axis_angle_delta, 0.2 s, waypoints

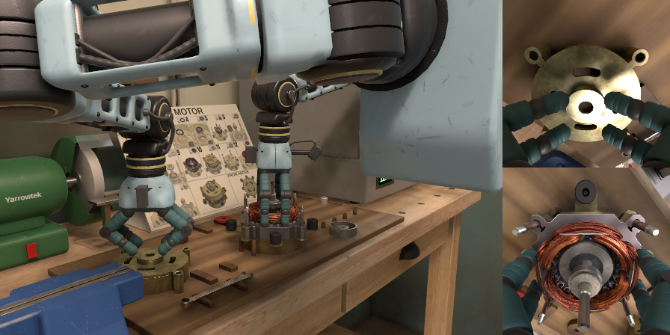R 403 -71 83, 3 0 -100, -70 71 -2, 96, tips 20 -56 131, 19 57 132, -19 57 132, -19 -56 132. L 444 183 52, 0 0 -100, -70 -71 0, 29, tips 18 23 109, 19 -22 109, -19 -23 109, -19 23 109. Base. Camera -135 573 318, 67 -72 -18, -74 -68 0

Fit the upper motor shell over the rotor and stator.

right position: -0.1 0.1 0.0; rotation: -0.55 -0.83 -0.02 1.3; gripper: 8.2; thumb: -0.1 2.7 0.1; index: 0.1 -4.1 -0.1; middle: 0.1 -4.2 -0.1; ring: 0.1 4.0 -0.1
left position: 0.1 0.0 -0.9; rotation: 0.00 0.16 -0.99 0.5; thumb: 0.0 0.0 0.0; index: 0.0 0.0 0.0; middle: 0.0 -0.1 0.0; ring: 0.0 0.0 0.0
base: 0.0 0.0 0.0
